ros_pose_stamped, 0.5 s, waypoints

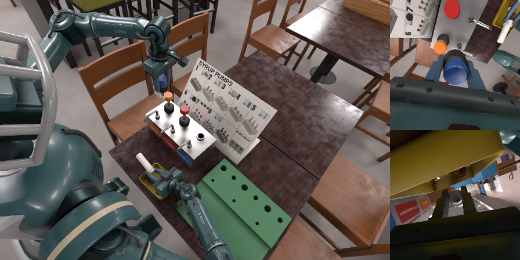R 284 -63 49, -11 90 -43, -99 -5 14, 24. L 478 84 305, 0 0 -100, -99 -14 0, 44. Base. Camera 122 -376 850, 45 35 -82, 69 -72 7
right_pose: {position: {x: 0.2844, y: -0.0633, z: 0.0490}, orientation: {x: -0.587, y: 0.608, z: 0.427, w: 0.322}}
right_gripper: {position: 0.0243}
left_pose: {position: {x: 0.4780, y: 0.0840, z: 0.3049}, orientation: {x: 0.756, y: -0.655, z: 0.000, w: 0.000}}
left_gripper: {position: 0.0438}
base: {forward: 0.0000, left: 0.0000, turn_left: 0.000}

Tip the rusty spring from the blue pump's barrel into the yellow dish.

right_pose: {position: {x: 0.2839, y: -0.0635, z: 0.0500}, orientation: {x: -0.533, y: 0.634, z: 0.476, w: 0.296}}
right_gripper: {position: 0.0151}
left_pose: {position: {x: 0.4779, y: 0.0841, z: 0.3051}, orientation: {x: 0.756, y: -0.655, z: 0.000, w: 0.000}}
left_gripper: {position: 0.0337}
base: {forward: 0.0001, left: 0.0000, turn_left: 0.000}
